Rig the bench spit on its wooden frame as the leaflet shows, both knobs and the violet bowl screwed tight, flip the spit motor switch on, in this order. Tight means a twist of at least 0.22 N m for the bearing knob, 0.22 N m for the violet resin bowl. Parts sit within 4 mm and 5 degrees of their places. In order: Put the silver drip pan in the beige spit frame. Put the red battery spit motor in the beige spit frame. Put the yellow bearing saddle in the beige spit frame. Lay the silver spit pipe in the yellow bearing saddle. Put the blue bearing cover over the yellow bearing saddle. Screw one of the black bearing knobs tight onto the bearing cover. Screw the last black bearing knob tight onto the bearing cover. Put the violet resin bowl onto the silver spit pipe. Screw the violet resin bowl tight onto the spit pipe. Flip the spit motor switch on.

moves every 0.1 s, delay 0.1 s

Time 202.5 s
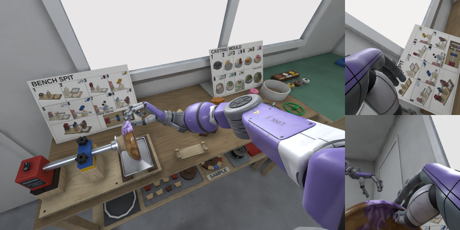C546 R461594340412515455466415539010t515534625i524559625m507559626r490543556e550564315 L380560314477591536464526411053t515487624i521419626m504419625r488419622e380548207 E478545

Rt500489500i500512501m500512500r500499505
Rt500485500i500517501m500516500r500499505
Rt500483500i500519501m500517500r500499506
Rt500486500i500515500m500514500r500499505
Ri500507500
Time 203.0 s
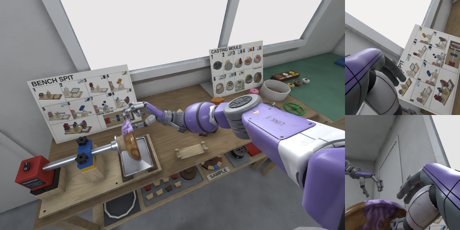C546 R461594340412515455466415539049t515516625i524580626m507579626r490541563e550564315 L380560314477591536464526411053t515487624i521419626m504419625r488419622e380548207 E478545

Rr500499502
hold
Rt500499500r500500501
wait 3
R502500501
R510498505
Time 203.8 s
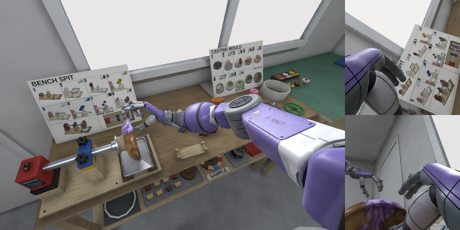C546 R461594340412515455466415539060t515509625i524584626m507584626r490540566e550564315 L380560314477591536464526411053t515487624i521419626m504419625r488419622e380548207 E478545

R520496509
R529490505
R533486497e535482504
R535482489e541477501
R535480484
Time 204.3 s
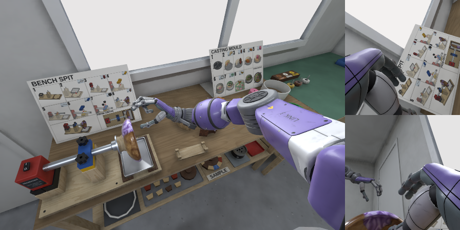C546 R473591341412515456466415539060t515509625i524584626m507584626r490540566e560559316 L380560314477591536464526411053t515487624i521419626m504419625r488419622e380548207 E478545

R535478482
R533480483
R521487489
hold
R500500500
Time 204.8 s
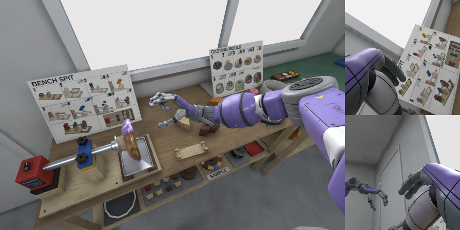C546 R489581333411515456466415539060t515509625i524584626m507584626r490540566e581549313 L380560314477591536464526411053t515487624i521419626m504419625r488419622e380548208 E478545

hold
hold
Lt516494501i500490499m500496501r500499500
Lt542471493i502471494m500480502r499488500
Lt553448477i504452484m500455496r498472498
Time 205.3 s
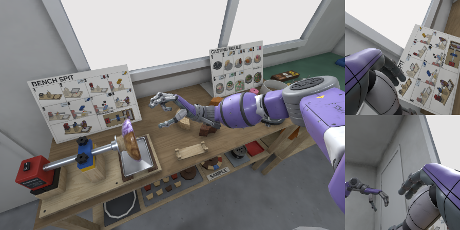C546 R489581333412515456466415539060t515509625i524584626m507584626r490540566e581550312 L380560314477591536464526411054t518487625i521417625m504418625r488419622e380548208 E478545

Lt537432460i505451475m500440481r496455489
Lt504435455i503472482m500451476r496451477
Lt483455468i501488490r497471484
Lt487482488i500495494m501494495r499489491
Lt497500502i497506506m500509507r499497496
